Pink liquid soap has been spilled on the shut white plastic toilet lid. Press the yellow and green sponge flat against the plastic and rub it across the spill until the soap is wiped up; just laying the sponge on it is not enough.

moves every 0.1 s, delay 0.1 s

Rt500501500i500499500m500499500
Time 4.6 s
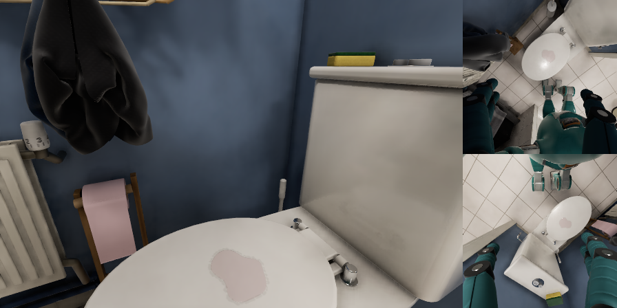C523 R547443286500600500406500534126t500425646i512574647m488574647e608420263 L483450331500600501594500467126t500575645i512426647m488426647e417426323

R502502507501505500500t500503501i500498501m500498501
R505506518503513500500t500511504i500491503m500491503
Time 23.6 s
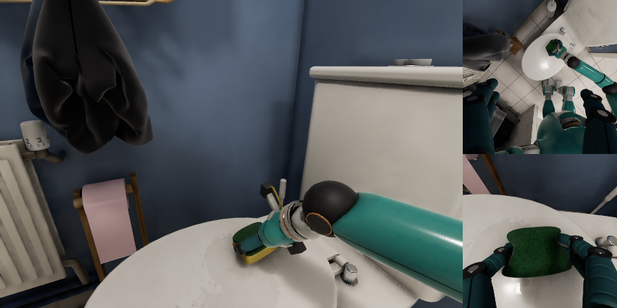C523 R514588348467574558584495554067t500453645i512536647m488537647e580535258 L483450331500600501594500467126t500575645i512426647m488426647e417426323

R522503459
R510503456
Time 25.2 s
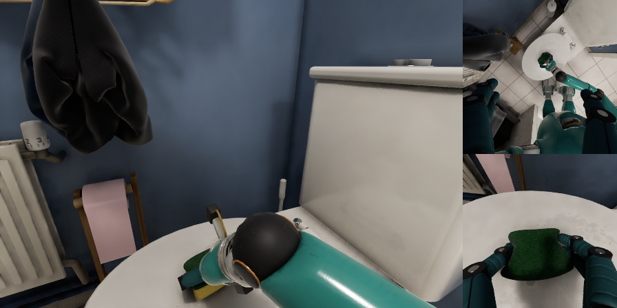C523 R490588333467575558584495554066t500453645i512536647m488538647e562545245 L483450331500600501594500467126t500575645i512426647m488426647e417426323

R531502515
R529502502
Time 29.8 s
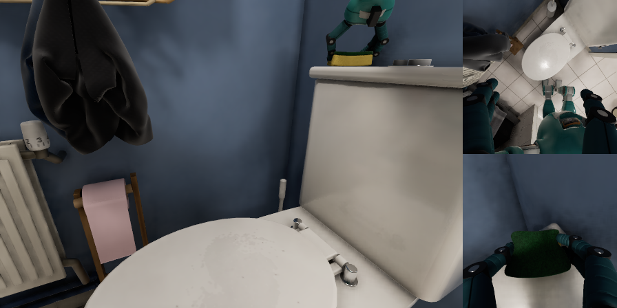C523 R573494409512575566599495487066t500454646i512534647m488539647e571470298 L483450331500600501594500467126t500575645i512426647m488426647e417426323

hold
R500503500
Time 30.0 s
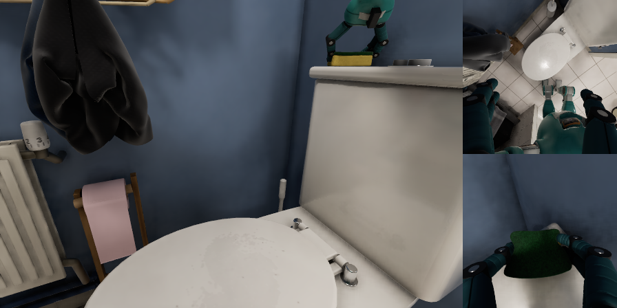C523 R573494409512575566599495487066t500454646i512535647m488539647e571471298 L483450331500600501594500467126t500575645i512426647m488426647e417426323

hold
Rt500505500
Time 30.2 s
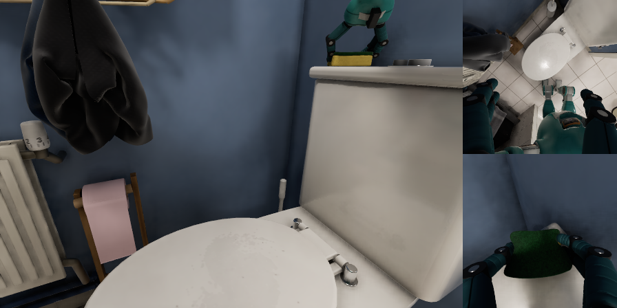C523 R573494409512575566599495487066t500454646i512535647m488539647e571471298 L483450331500600501594500467126t500575645i512426647m488426647e417426323

Rt500499501i500505501m500502501
Rt500489501i500519501m500516501
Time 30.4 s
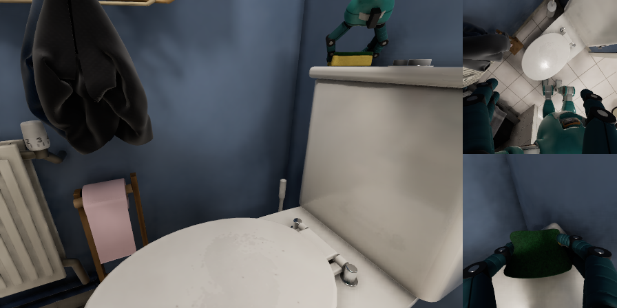C523 R573494409512575566599495487066t500454646i512535647m488539647e571471298 L483450331500600501594500467126t500575645i512426647m488426647e417426323

Rt500482500i500528500m500524500
Rt500484499i500525498m500522498
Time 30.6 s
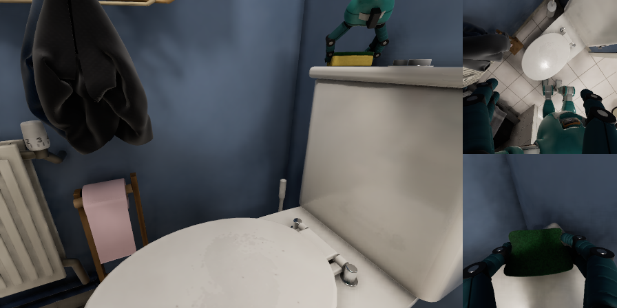C523 R573495409512575566599495487090t500444646i512550648m488552648e571471298 L483450331500600501594500467126t500575645i512426647m488426647e417426323

Rt500488499i500517498
Rt500495499i500506498m500506498
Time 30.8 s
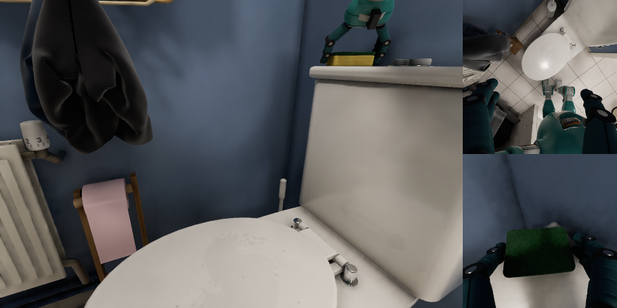C523 R573495409512575565599495487109t500436646i512562647m488562647e571471298 L483450331500600500594500467126t500575645i512426647m488426647e417426323

Rt500499500i500501500m500501500
Rt500501500
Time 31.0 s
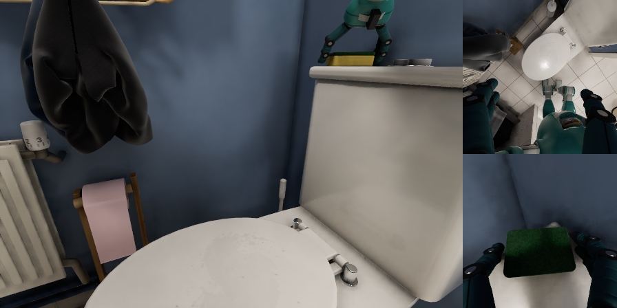C523 R573495409512575565599495487115t500433645i512565647m488565646e571471298 L483450331500600501594500467126t500575645i512426647m488426647e417426323

hold
hold
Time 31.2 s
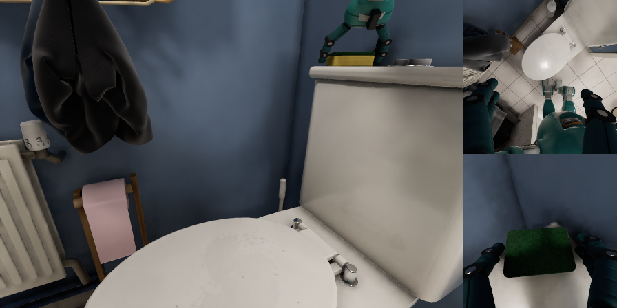C523 R573495409512575565599495487113t500434645i512565647m488565647e571471298 L483450331500600501594500467126t500575645i512426647m488426647e417426323

hold
hold
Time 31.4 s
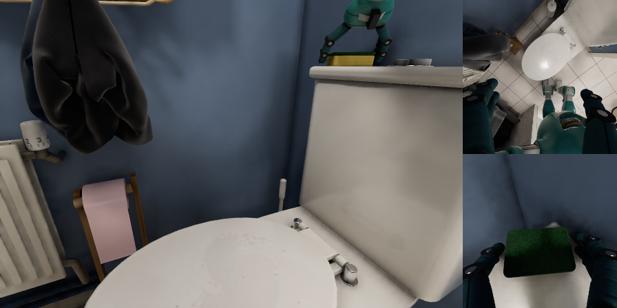C523 R573495409512575565599495487113t500434645i512565647m488565647e571471298 L483450331500600501594500467126t500575645i512426647m488426647e417426323

hold
R500498499
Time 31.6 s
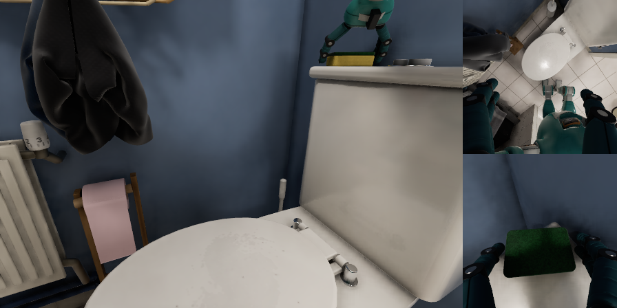C523 R573495409512575565599495487113t500434645i512565647m488564647e571471298 L483450331500600501594500467126t500575645i512426647m488426647e417426323

R498488495
R495477489
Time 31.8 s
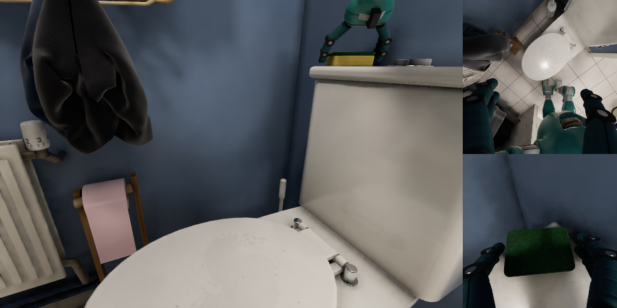C523 R573494408512575565599495487113t500434645i512565647m488564647e571471298 L483450331500600501594500467126t500575645i512426647m488426647e417426323

R493468479
R493465471500501500500
